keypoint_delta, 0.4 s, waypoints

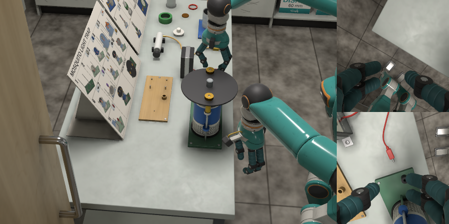R 159 990 1257, 0 100 0, 93 0 -37, 33, tips 0 -26 145, 12 24 146, -12 24 146. L 219 989 833, 0 100 0, -40 0 92, 30, tips 0 24 145, 12 -23 146, -12 -23 146. Base. Camera 1140, 1 69 72, 100 -1 0

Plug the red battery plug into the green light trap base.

R501509504503500497495500501t500502500i500499500m500499500 L500500500498500504502500496t500500500i500500500m500500500 B500500500
